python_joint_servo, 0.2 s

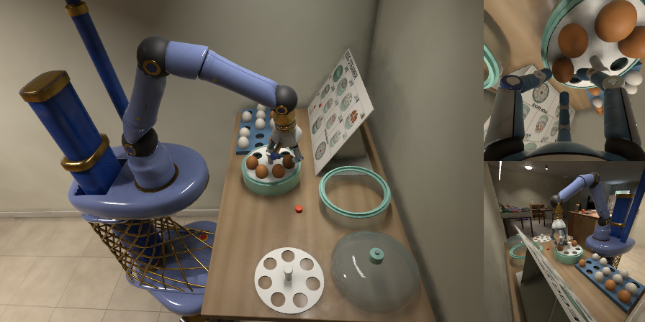R joints 16 26 18 98 8 57 -135, 530 43 115, 1 26 -97, -65 74 19, 45, tips 0 -31 146, 26 15 147, -26 15 147. Torso joints 454. Base. Camera 582 -702 780, -20 71 -67, 98 15 -13
arm.servo_j([0.283, 0.456, 0.310, 1.706, 0.148, 0.992, -2.356])
arm.gripper.move(0.045)
arm.move_thumb(0.000, -0.031, 0.146)
arm.move_index(0.026, 0.015, 0.147)
arm.move_middle(-0.026, 0.015, 0.147)
torso.move(0.454)
base.move(0.000, 0.000, 0.000)

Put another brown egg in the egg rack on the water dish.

arm.servo_j([0.273, 0.428, 0.315, 1.673, 0.152, 1.054, -2.323])
